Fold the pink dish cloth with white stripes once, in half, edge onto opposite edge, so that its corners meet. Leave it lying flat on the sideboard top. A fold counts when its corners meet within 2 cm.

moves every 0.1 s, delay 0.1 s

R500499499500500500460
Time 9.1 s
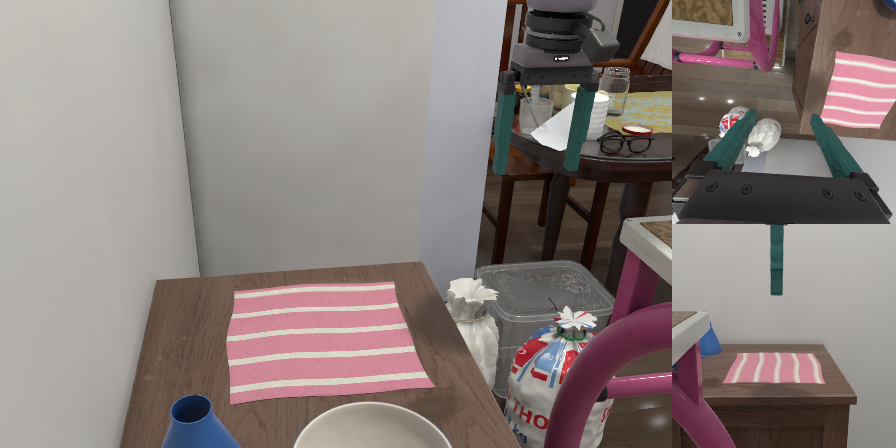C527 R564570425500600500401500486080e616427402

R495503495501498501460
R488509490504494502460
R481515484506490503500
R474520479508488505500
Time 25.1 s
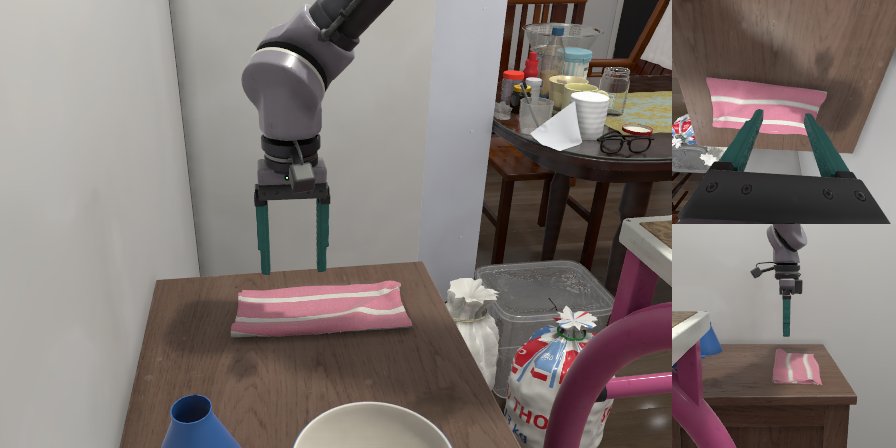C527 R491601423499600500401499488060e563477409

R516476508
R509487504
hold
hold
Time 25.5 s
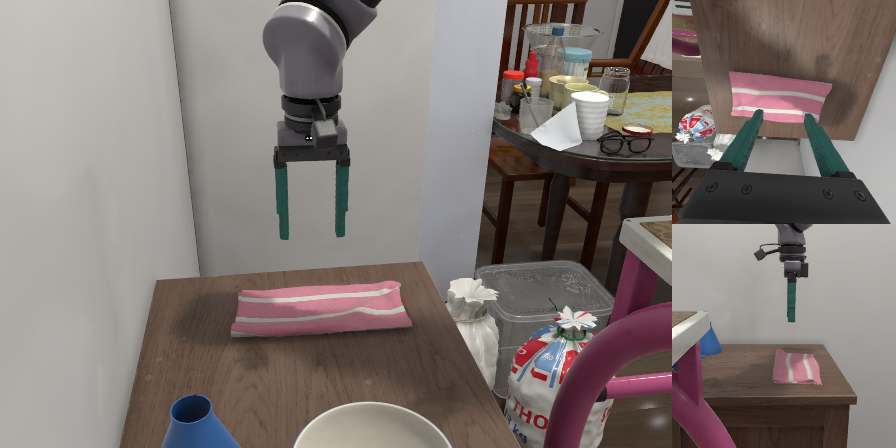C527 R496593426499600500401499488060e569467411

hold
hold
hold
hold
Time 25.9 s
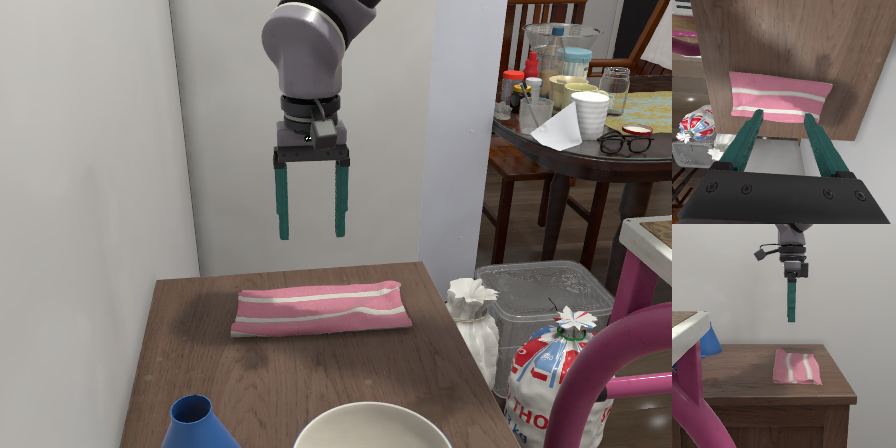C527 R496593426500600500401500488060e569467411

hold
hold
hold
hold
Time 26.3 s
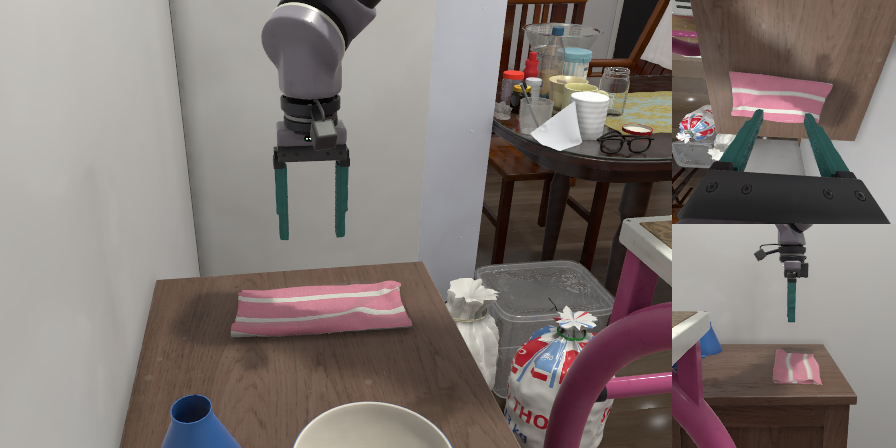C527 R496593426500600500401500488060e569467411

done
